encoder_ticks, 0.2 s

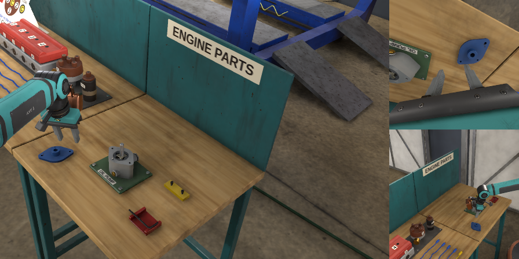R joints -61 -5 107 -6 68 4, 362 493 93, 16 11 -98, -84 53 -8, 47. Camera 267 -564 930, 37 71 -60, 91 -39 11
1359,1989,3270,1984,2819,2094,47

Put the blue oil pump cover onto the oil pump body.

1337,2025,3255,2027,2879,2332,47
